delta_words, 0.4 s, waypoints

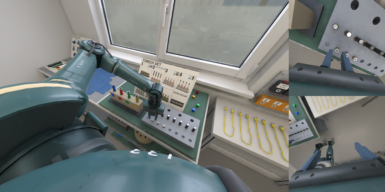R 481 84 -10, 0 100 0, 79 0 -61, 110. L 51 500 330, -1 100 -1, 96 1 -29, 28. Base. Head 38 44. Camera 583, 0 70 72, 100 0 0

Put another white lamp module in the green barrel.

R right 0 L down 20 tipaway 0 B500500500 E499500
